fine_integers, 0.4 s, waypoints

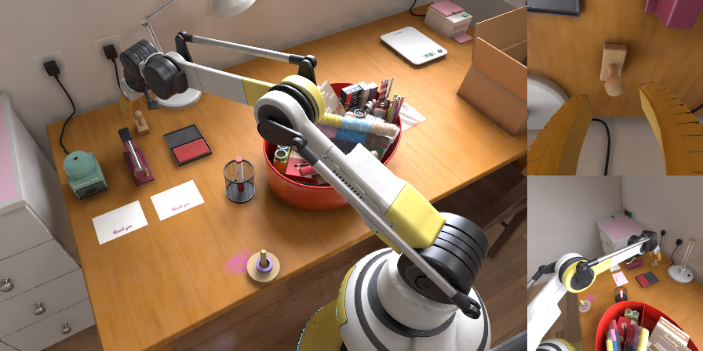R 861 -344 849, 41 -22 -89, 47 88 0, 55. Camera 244 378 1617, 18 -59 -78, -96 -29 0
86131,-34361,84904,6474,25887,-1622,5457

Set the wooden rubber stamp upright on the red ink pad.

87644,-35213,79989,6444,25822,-1606,5405
